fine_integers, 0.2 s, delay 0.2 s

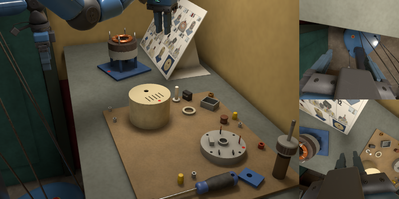R 577 73 1072, 8 4 -100, 64 -77 2, 24. L 161 211 945, 0 0 -100, 0 -100 0, 94. Base. Camera 252 -916 1406, 23 83 -51, 96 -27 -1
57743,7308,107215,-29360,-10694,-1368,2401,16055,21132,94466,31406,1,0,9400,0,0,0

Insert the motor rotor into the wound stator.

62568,-3648,107862,-30427,-7140,-2022,2401,16081,21109,94475,31415,0,-4,9400,-10,-15,-1
